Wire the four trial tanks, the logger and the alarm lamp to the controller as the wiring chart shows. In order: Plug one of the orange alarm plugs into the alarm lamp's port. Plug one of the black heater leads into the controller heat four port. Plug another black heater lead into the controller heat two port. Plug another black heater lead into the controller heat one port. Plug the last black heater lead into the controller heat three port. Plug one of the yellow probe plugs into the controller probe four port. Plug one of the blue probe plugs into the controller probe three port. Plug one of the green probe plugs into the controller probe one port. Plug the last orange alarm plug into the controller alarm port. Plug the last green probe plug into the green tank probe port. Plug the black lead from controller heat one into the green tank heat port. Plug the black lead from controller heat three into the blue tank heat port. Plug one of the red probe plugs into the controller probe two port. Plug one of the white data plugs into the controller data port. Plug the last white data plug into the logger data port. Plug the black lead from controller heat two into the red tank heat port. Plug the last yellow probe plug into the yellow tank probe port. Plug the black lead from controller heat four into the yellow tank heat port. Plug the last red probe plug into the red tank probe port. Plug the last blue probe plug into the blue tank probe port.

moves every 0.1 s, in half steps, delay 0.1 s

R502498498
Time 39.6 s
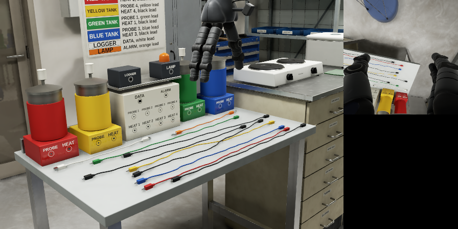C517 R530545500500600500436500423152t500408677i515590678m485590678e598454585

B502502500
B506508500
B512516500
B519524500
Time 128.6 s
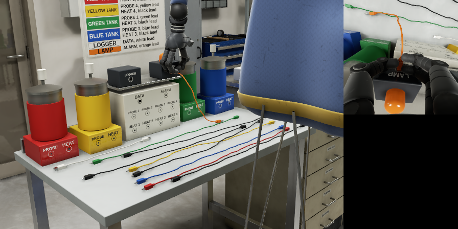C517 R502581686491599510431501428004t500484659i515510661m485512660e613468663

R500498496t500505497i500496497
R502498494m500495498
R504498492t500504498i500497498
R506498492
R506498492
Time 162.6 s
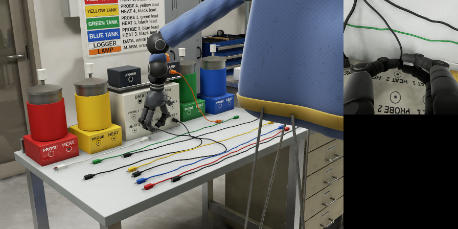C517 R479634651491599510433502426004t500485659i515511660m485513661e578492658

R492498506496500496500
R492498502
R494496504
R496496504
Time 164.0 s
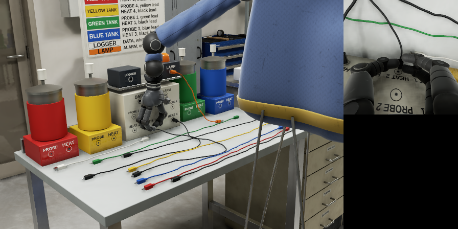C517 R477634654493599508433501426004t500485658i515511660m485513661e574492657

hold
R498496500
R500496498502502502500
R502496496
R504496492504502504500
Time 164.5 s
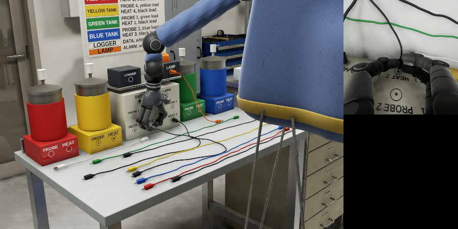C517 R477634654493599508433501426004t500485658i515511660m485513661e575492657

R506494488504504504500
R508494488504504504500
R508494488504504504500
R510494486504504504500
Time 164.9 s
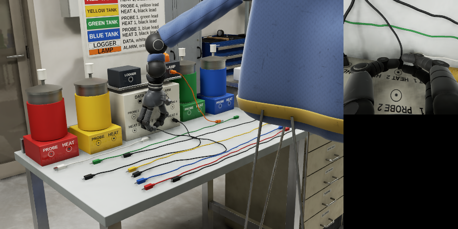C517 R478634652491599511431501428004t500485658i515511660m485513661e577492658

R508494488504504504500
R506496490504502504500
R506498492502502502500
hold
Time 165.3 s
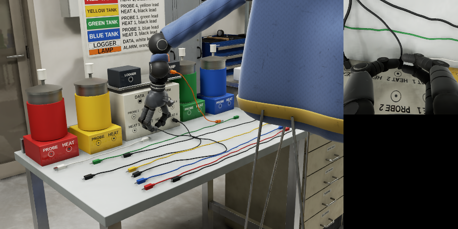C517 R479633650488598514429501430004t500485658i515511660m485513661e580492659

hold
R500496496500500502500
hold
hold
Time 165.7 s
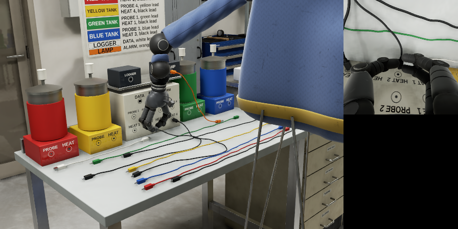C517 R480634650487598514429501430004t500485658i515511660m485513661e581492659

R500496498502500500500
R498496500
R496496504502502502500
R496498506502502502500
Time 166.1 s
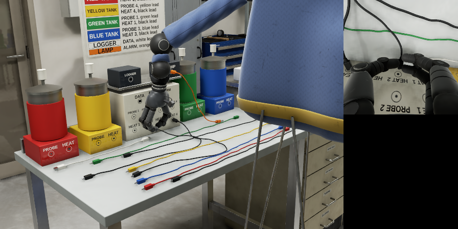C517 R480633650487598515429501430004t500485658i515511660m485513661e581492659

R496498506504502502500
R494498504504502504500
R494496502
R496496502502500502500
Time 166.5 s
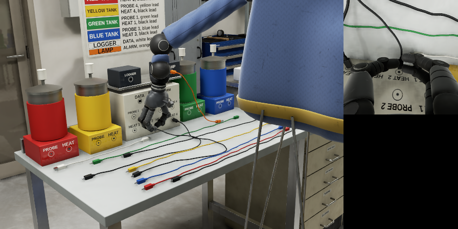C517 R478634652485597517427501431004t500485658i515511660m485513661e581493659

R496496502
R496498502
R496498502
R498498502e492496498
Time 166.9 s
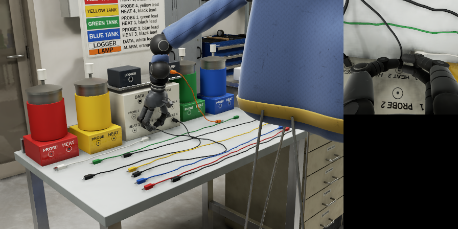C517 R477634653485597518427501431004t500485658i515511660m485513661e581493659

hold
R498496500
hold
hold
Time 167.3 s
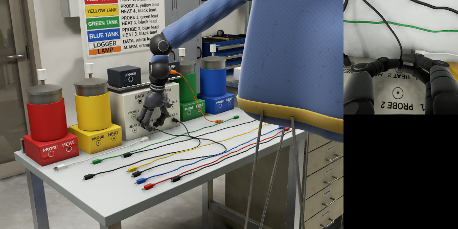C517 R477634654485597518427501431004t500485658i515511660m485513661e580492659

hold
Rt500511494i500491495m500489494
Rt500514492i500489494m500487493
R498496500m500486492
Rt500514491i500488493
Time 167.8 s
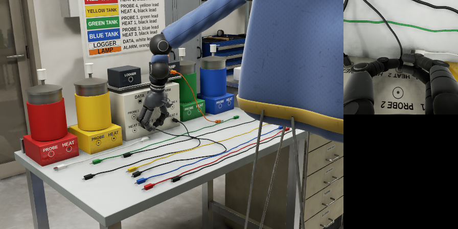C517 R477634654484597518427501431004t500486659i515511660m485513661e580492659

R496496502
R496496502
R496496502
R494496504
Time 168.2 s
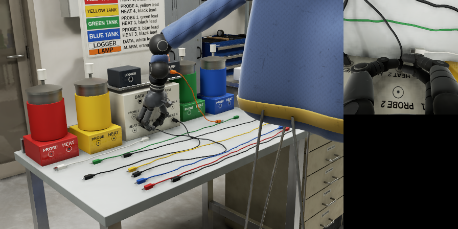C517 R476634654485597518427501431004t500486659i515511660m485513661e580492659

R494496504
R494494506
R492494506
hold
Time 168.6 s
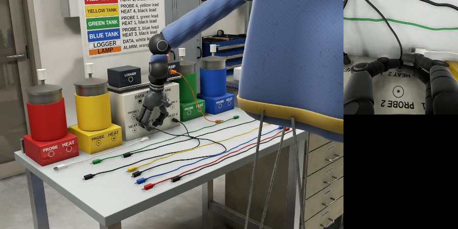C517 R476634655485597518428501431004t500486659i515511660m485513661e579492659

R494496504
hold
R496494502
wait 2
R498494500t500511494i500490495m500488494
Rt500509495i500492496m500490495
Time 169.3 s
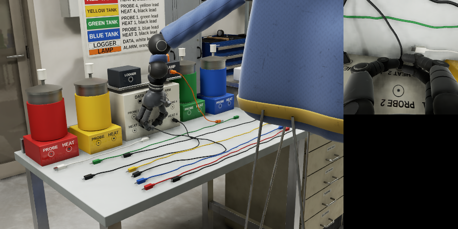C517 R475634655485597518428501431004t500486659i515511660m485513661e579492659

R500496498t500507496i500494497m500492496
Rm500493496
Rt500506497i500495497
R502496496t500505498i500496498m500494497
hold
R504496494t500504498m500495497
Ri500497498
R506496492
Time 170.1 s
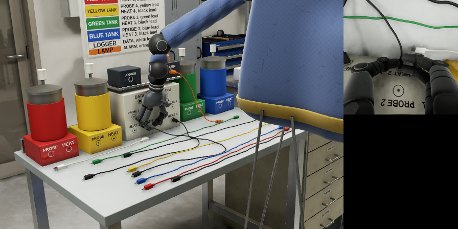C517 R476633655484597518427501431004t500485659i515511661m485513662e580492659

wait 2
Rt500503498
hold
Rt500502499i500498500m500496498
Rt500501500i500499500m500499500
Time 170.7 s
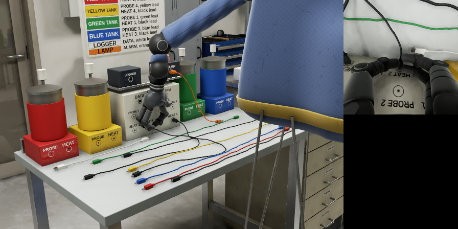C517 R476633655484597518427501431004t500485659i515510660m485513662e580492659

Rt500499500i500501500m500501500
Rt500498500i500503500m500503500
Rt500496500i500504500m500504500
Rt500492500i500510500m500508499
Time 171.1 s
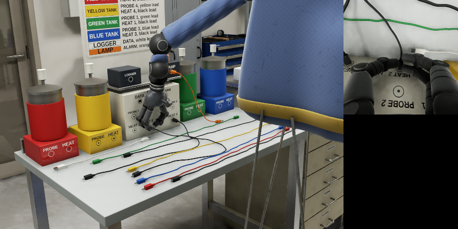C517 R476633654484597518427501431006t500484659i515512660m485515662e580492659

Ri500509500
hold
Rm500502499
hold
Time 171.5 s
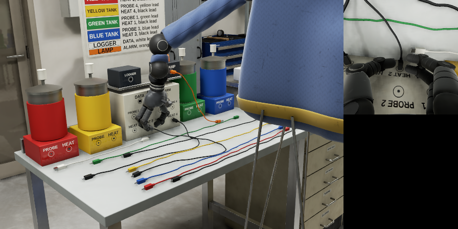C517 R476633654484597518427501431022t500477659i515521660m485522661e580492659

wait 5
R502490496
R504484494
R506478492
R508476488
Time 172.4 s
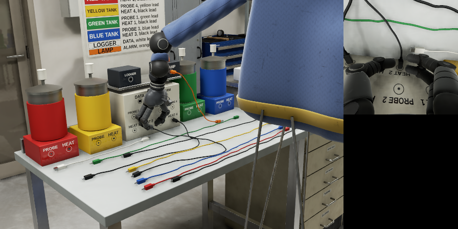C517 R477632654484597518427501431022t500477659i515521660m485522660e581491659

R510474484
R512474484500498498500
R510474480500486498500
R507474474500474498500
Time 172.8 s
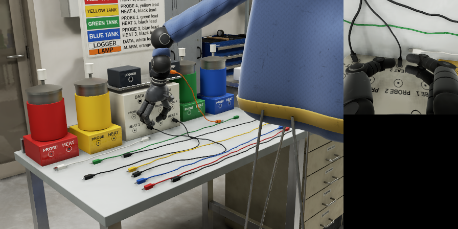C517 R479627651484597518429501430022t500477659i515521660m485522660e583489660

R503472464500468498500e506478502
R497472458500468498500
R493474452500468498500
R491478450500468498500
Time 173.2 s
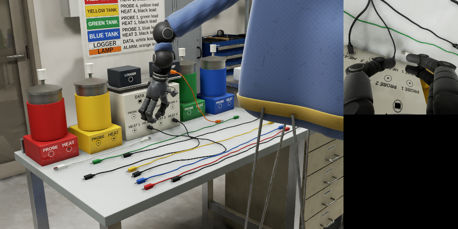C517 R479621644482597514447502415022t500477659i515521660m485522660e584484660

R487478450500468498500
R485482452500468498500
R483488452500466498500e478490494
R481494456500466498500
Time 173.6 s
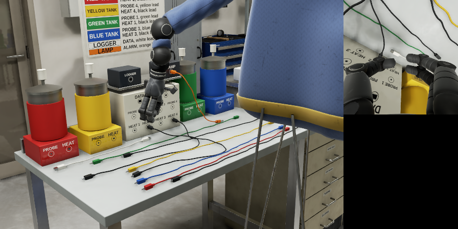C517 R476618633480598509469503405022t500477659i515521660m485522660e582481660

R477498456500468498500
R475500454500468500500
R471502451500468500500
R469504451500468498500e456500487
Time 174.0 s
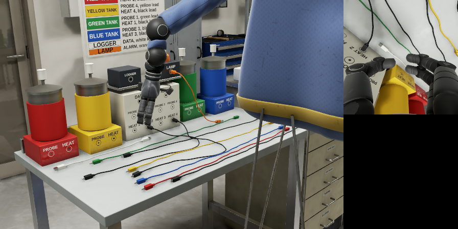C517 R471618624479598505494504400022t500477659i515521660m485522660e576480658

R467504451500468498500
R465504449500468498500
R469508449500468498500
R467506453500466500500e456502481
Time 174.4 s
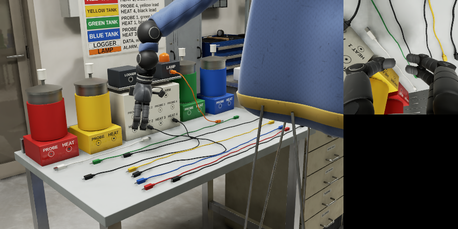C517 R463620613481598500518504402022t500477659i515521660m485522660e566480655

R471506457500468500500
R473506463500468498500
R475506466500468498500
R481514468500466498500
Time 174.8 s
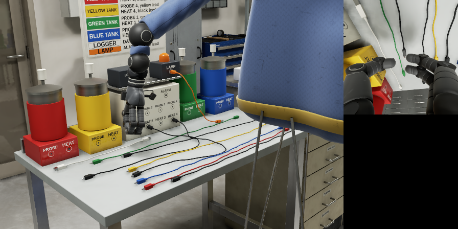C517 R457622605482598495542503409022t500477659i515521660m485522660e556480651

R486514478500466500500
R490514486500470500500
R498520490500478500500e482508492
R502528494500484500500
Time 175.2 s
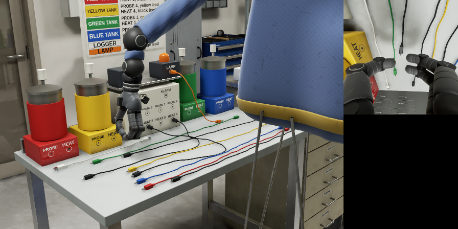C517 R454626601485598491562503421022t500477659i515521660m485522660e550481648

R502532496500490500500
R502536496500494500500
R500526498500494500500
R502516498
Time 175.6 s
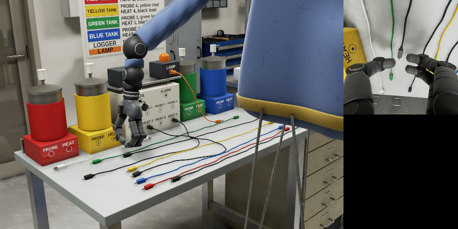C517 R455633600486598490568502426022t500477659i515521660m485522660e548484646

hold
hold
hold
R502502500
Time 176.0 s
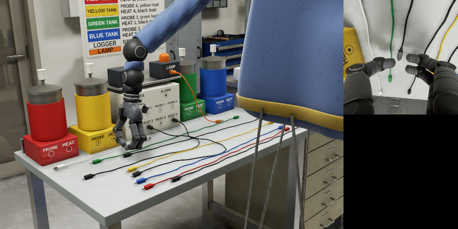C517 R455635600486598490568502427022t500477659i515521660m485522660e547486646

R502508502
R506512504
R508514506
R506514504
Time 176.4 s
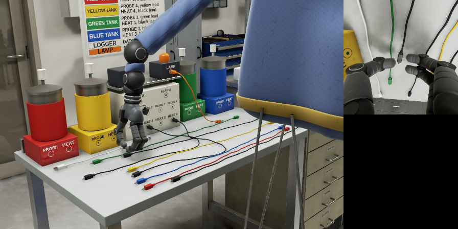C517 R456637601486599490568502427022t500477659i515521660m485522660e548487646

R504514502e506526502
R502514500502500500500e508534502
R502512498e508534502
R500508496
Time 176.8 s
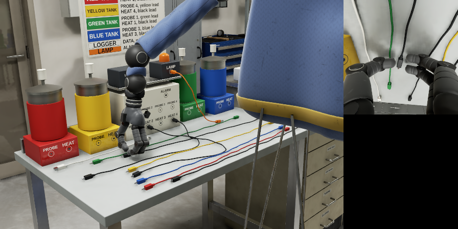C517 R456641602486599490568502427022t500477659i515521660m485522660e549491647

R500506498
R500504498
R500502496
hold
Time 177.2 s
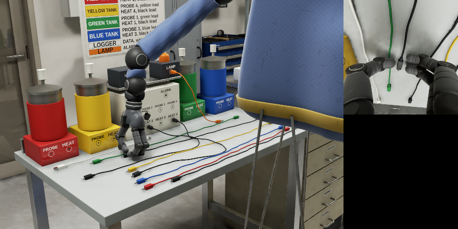C517 R456643602486599491568503427022t500477659i515521660m485522660e550494647

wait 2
Rt500506500i500495500m500495500
hold
Rt500506500i500495500m500495500
Rt500504500i500495500m500495500
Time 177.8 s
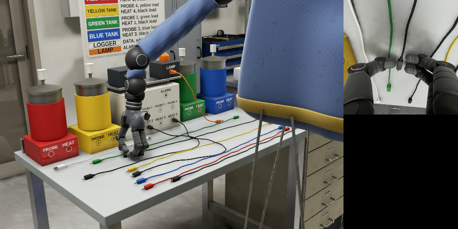C517 R456643602486599491568503427015t500481659i515518660m485519660e549494647

Ri500495500m500495500
Rt500503500i500495500m500495500
Rt500499500i500494500m500499500
Rt500501498i500498499m500498499
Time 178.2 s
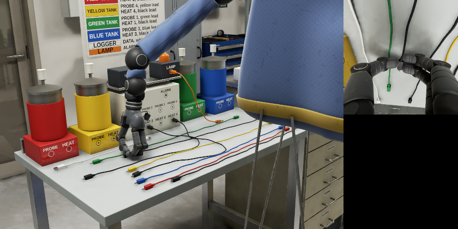C517 R456643602486599491568503427007t500484660i515513661m485514660e549494647

Rt500505497i500496498m500496498
Rt500505497
Ri500497498
Rt500505498m500496498
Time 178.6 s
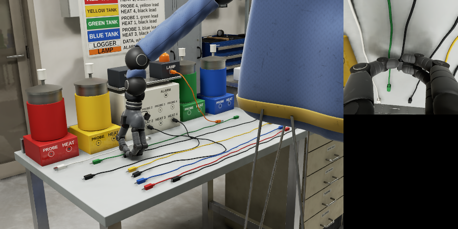C517 R456643602486599491568503427005t500484659i515512661m485513660e549494647

Ri500496498
Rt500505497m500495497
hold
Rt500506497i500495497m500494498
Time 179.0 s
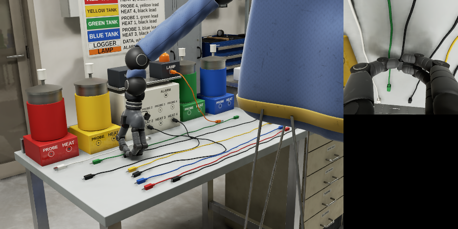C517 R456643602486599491568503427005t500485659i515512660m485513660e549494647

hold
Rt500507496i500494497m500494497
hold
hold
hold
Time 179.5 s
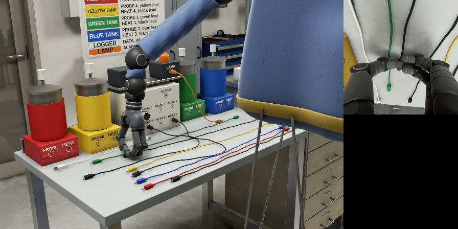C517 R456642602486599491568503427005t500485659i515511660m485513660e550494647

hold
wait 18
R500494498
R502488498
R502480498
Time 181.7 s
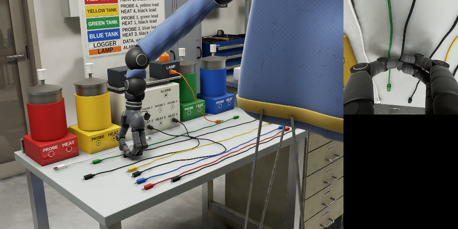C517 R456642602486599491568503427005t500485659i515511660m485513660e550494647

R500476498e502484500
R500472498500506500500
R500470498500512500500
R506472498500520500500
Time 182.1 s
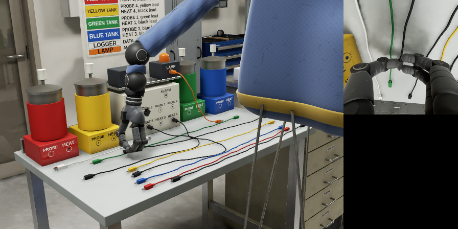C517 R456638602486599491567503426004t500485659i515511660m485513660e550490647

R506466504500528500500
R510468510500532500500
R514468510500532500500
R520468512500532500500e524492512
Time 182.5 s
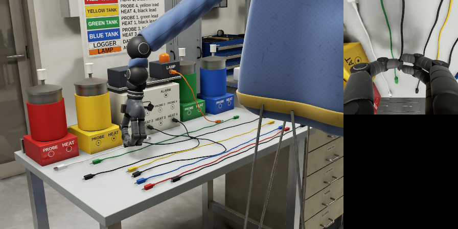C517 R458632604484598493552503415004t500485659i515511660m485513660e555489650

R522468512500532498500
R522472516500532498500
R522478516500532500500
R522482516500532500500
